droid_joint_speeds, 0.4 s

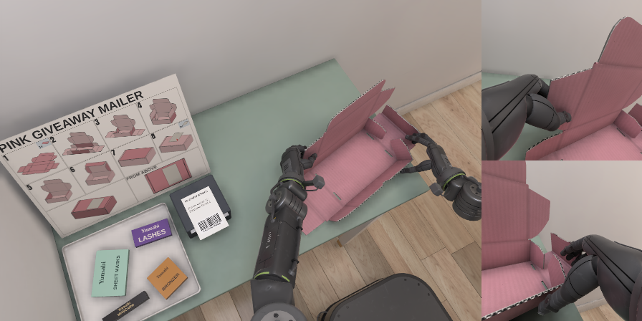R joints 19 33 -63 114 -35 -73 120, 492 -91 839, 61 32 -73, 73 -59 35, 79, tips 12 -8 104, 18 84 105, 3 84 105, -11 77 102, -24 84 88. L joints 65 55 -96 90 40 4 99, 585 157 891, 11 -84 -54, -99 -9 -7, 0, tips 12 -33 104, 17 -43 106, 5 -42 105, -10 -41 101, -24 -40 92. Torso joints 733. Base. Camera 296 489 1738, 38 -17 -91, -43 -90 0

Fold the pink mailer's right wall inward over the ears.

[-0.15, -0.16, 0.37, 0.33, 0.15, -0.05, -0.64, 0.09, 0.001, 0.021, 0.003, 0.000, 0.000, 0.000, 0.000, 0.000, 0.000, 0.000, 0.000, 0.000, 0.000, 0.000, 0.000, 0.00, 0.00, 0.00, 0.00, 0.00, 0.00, 0.00, 1.00, 0.000, 0.000, 0.000, 0.000, 0.000, 0.000, 0.000, 0.000, 0.000, 0.000, 0.000, 0.000, 0.000, 0.000, 0.000, -0.001, 0.000, 0.000, 0.000]
